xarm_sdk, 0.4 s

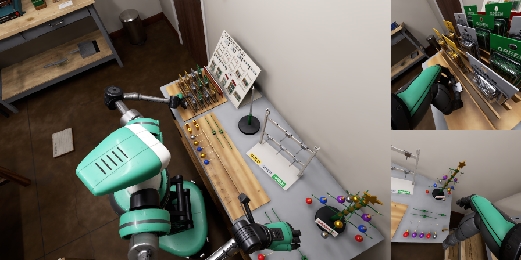R 506 -309 433, 0 0 -100, 100 0 0, 96, tips 15 -12 123, 21 106 124, 4 106 125, -13 107 122, -28 104 102. L 232 587 12, 22 2 -98, 11 -99 1, 10, tips 17 -29 107, 18 -63 108, 7 -44 64, -10 -41 57, -22 -41 52. Base. Camera 354 -392 1301, -5 51 -86, 98 -12 -13
right.set_servo_cartesian([506.0, -309.2, 433.3, 179.9, 0.0, 90.0])
right.set_gripper_position(850)
right.move_thumb(14.9, -12.0, 123.1)
right.move_index(21.1, 105.6, 124.2)
right.move_middle(3.9, 106.3, 125.3)
right.move_ring(-12.5, 106.7, 121.6)
right.move_little(-28.2, 104.4, 102.2)
left.set_servo_cartesian([232.3, 586.6, 12.4, 179.6, -12.6, 6.5])
left.set_gripper_position(87)
left.move_thumb(16.9, -28.9, 107.0)
left.move_index(18.4, -63.3, 107.6)
left.move_middle(6.8, -44.1, 63.6)
left.move_ring(-9.6, -40.9, 57.0)
left.move_little(-21.6, -40.5, 51.6)
base.move(0.0, 0.0, 0.0)

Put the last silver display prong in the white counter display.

right.set_servo_cartesian([506.1, -309.3, 433.4, 179.9, 0.0, 90.0])
left.set_servo_cartesian([217.2, 584.0, 35.7, 179.6, -12.6, 3.5])
left.set_gripper_position(0)
left.move_thumb(18.0, -38.0, 102.5)
left.move_index(18.8, -54.0, 103.9)
left.move_middle(6.8, -45.0, 62.5)
left.move_ring(-10.2, -43.6, 55.4)
left.move_little(-21.3, -40.6, 51.2)
